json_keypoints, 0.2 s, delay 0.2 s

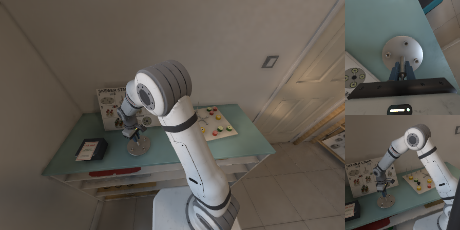R 438 326 76, 0 0 -100, -87 49 0, 16. Base. Camera 6 142 671, 72 -6 -69, -9 -100 0
{"arm": {"points": [438.1, 326.0, 195.7, 453.6, 317.0, 75.7, 422.7, 334.6, 75.7]}, "base": [0.0, 0.0, 0.000]}

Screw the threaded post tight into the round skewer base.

{"arm": {"points": [438.2, 326.2, 195.2, 463.7, 327.8, 75.3, 413.2, 324.6, 75.2]}, "base": [-0.1, 0.0, 0.000]}
